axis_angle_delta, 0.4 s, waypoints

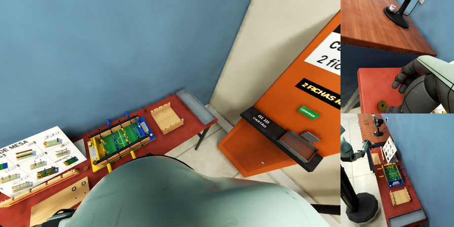R 267 764 91, 0 0 -100, 57 82 0, 40, tips 20 27 149, 31 85 150, 8 86 150, -13 48 80. Base. Head -23 54. Camera 98 -28 862, 55 -23 -80, -38 -92 0

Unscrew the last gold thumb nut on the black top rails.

position: 0.0 0.1 8.5; rotation: -1.00 -0.06 0.06 0.1; gripper: 4.0; thumb: 0.0 0.0 0.1; index: 0.0 -0.1 0.0; middle: 0.0 0.0 0.0; ring: 0.0 0.0 0.0
base: 0.0 0.0 0.0
